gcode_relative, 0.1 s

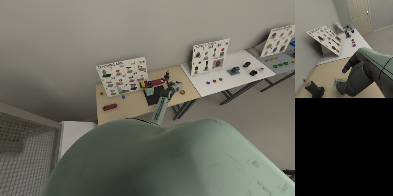R 432 -577 95, 70 -42 -58, -52 -86 0, 18, tips 19 31 149, 20 82 150, 8 52 89, -13 49 80. Base. Head -34 60. Camera 85 -38 830, 41 -28 -87, -56 -83 0

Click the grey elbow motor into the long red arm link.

G91 G1 X0.6 Y0.6 Z-0.6
